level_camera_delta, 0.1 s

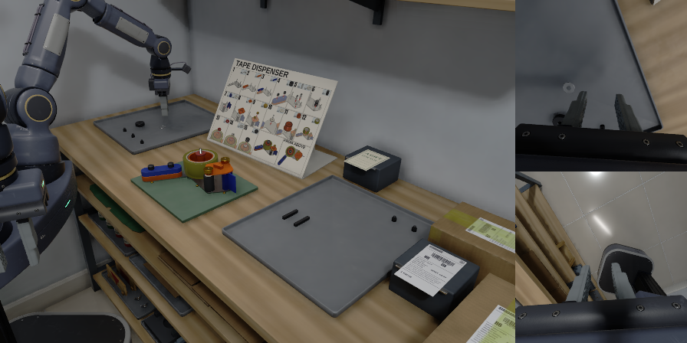R -329 376 447, 0 100 0, -94 0 -34, 30. L -328 513 1410, -1 100 0, 14 0 -99, 40. Base. Camera 607, 0 47 88, 100 0 0

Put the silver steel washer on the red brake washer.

R500500500 L483512532501500500500 B500500500
